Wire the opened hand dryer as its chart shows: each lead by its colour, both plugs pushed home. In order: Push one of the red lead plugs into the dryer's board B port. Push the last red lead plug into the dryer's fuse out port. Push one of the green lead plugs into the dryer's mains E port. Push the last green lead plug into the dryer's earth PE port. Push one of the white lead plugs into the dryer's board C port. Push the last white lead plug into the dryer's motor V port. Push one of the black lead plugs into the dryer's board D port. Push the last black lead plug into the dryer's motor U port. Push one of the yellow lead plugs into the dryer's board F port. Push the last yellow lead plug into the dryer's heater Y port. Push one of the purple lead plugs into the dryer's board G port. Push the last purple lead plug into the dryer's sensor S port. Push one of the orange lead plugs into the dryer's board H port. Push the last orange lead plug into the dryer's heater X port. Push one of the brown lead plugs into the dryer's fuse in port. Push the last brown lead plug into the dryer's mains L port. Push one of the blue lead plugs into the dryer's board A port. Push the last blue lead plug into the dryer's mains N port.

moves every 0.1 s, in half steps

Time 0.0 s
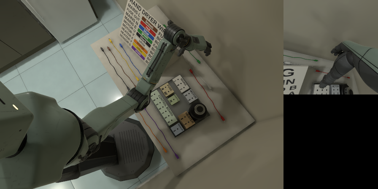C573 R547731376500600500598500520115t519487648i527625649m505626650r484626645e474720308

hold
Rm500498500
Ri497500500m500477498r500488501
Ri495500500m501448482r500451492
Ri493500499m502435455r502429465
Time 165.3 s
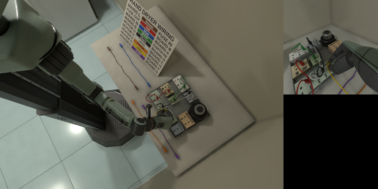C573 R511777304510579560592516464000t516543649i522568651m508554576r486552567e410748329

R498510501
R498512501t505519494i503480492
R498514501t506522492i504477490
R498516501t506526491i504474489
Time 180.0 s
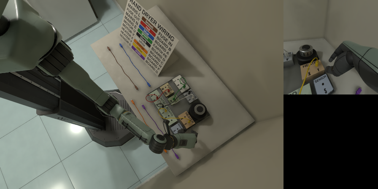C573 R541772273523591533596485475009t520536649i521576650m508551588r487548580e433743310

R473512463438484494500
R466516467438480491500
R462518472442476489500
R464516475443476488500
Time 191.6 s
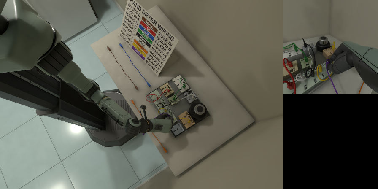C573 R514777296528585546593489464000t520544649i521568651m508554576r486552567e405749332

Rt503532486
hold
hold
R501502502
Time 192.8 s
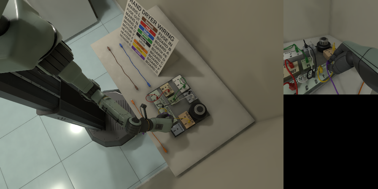C573 R514775297527585546593490464000t518544648i522568651m508554576r486552567e405749332

Rt503516495
Rt503517495r500500501
R503502501497500507500m500500501
R504506500492500514500
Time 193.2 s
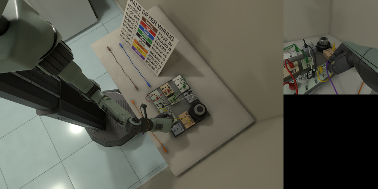C573 R514775297526586545593491464000t518543649i522568651m508554575r486552567e406749332

R506508499492500514500
R504510500495500508500
R500510500
R498514501t503520493i503480493r500499500
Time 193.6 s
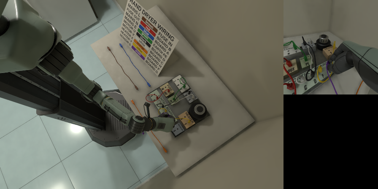C573 R515777296520589541593495464000t518543649i522568650m508554576r486552567e408749331

R499518503t504524491i504477491
R499522503t504527490i505474489
R501500502t504531488i505470486
Rt504530488
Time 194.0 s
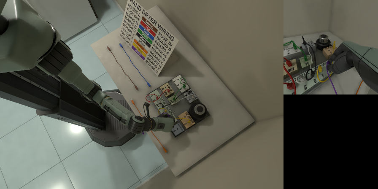C573 R515776296520589541593495464000t517544649i522568651m508554576r486552567e408749331

R503504501500500500500
Ri505469486
hold
hold
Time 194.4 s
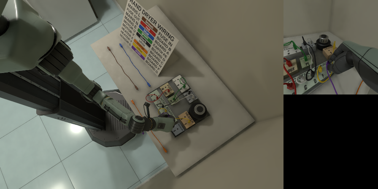C573 R515776296520589541593495464000t517544649i523567651m508554576r486552567e408749331

R499496503t506534485i506466483
R498490504t506535484i506465482
R498490501t506533486i505468484
Rt506525490i505474489m500500499r500501499
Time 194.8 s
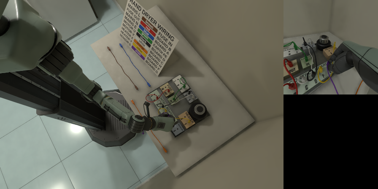C573 R515775297520589541593496464000t516544649i522567651m508554576r486552567e407749331

Rt505518494i503482493
Rt505517495
hold
Rr500499501
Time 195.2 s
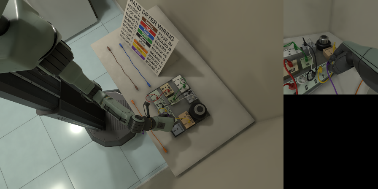C573 R515775297520589541593495464000t516543649i523567651m508554575r486553566e408749331

hold
hold
R503502501505500504500
R507506500510500508500
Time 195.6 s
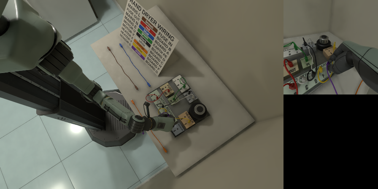C573 R515775297519588543593497464000t516543649i523567651m508554575r486552567e408749330

R509508499511500510500
R504510500
R502510499
R498510501t505519494m500500501
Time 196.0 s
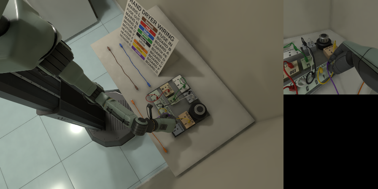C573 R516777297516587547593503464000t517543649i523567651m508554575r486552567e411748328

R500514500t505523492i503479491
R503518501t505526490i503475489
R503520501t505530488i503472487
R501520502t507532487i502471486
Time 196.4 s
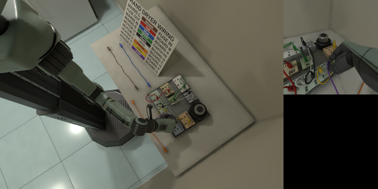C573 R516777296516587547593502464000t515544649i525565650m508554576r486552567e411748328

R501502502t508535484i503467483
Rt509536485
hold
hold
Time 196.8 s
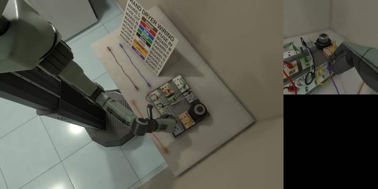C573 R516777297516587547593503464000t512544648i523565650m508554576r486552567e412748328

hold
R501504502
hold
R501504502
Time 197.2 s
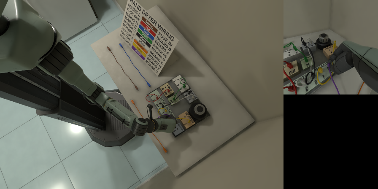C573 R516777297516587547593503464000t510544648i524564650m508554576r486552567e412748328

R498498501
R498492501
R500492500t513534486i504470485
Rt513527491i503477490m500500499r500501499
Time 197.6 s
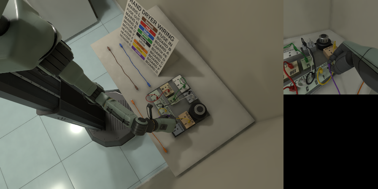C573 R516776297516587547593503464000t509545648i524564650m508554576r486552567e411748328

R500498500t513519495i502484494
Rt512517496i501486495
Rt512518495i502485494
Ri501484494r500499501
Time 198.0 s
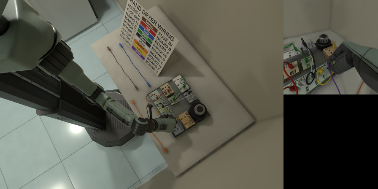C573 R516776297516587547593503464000t510544648i523565651m508554575r486553566e412748328

hold
hold
R501500502500500507500
R503500505499500514500
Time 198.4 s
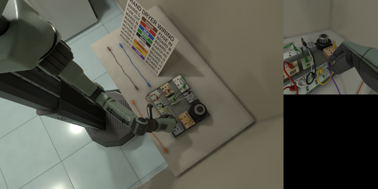C573 R516776297514587547593505464000t511544648i523565651m508554575r486552567e412748327

R504500507502500518500t510520494i502482493m500500501
R505502504502500518500t510519495i502483494
R504504502498500513500t510520494i502482493
R501506502499500506500t510519494i501483493
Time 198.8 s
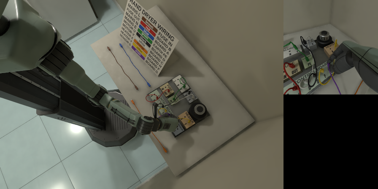C573 R517776298504588547592515464000t512544649i525565651m508554576r486552567e417748324

R498508501
R498510501
R500512500t509520494i501482493
R500512500t510524492i502479491
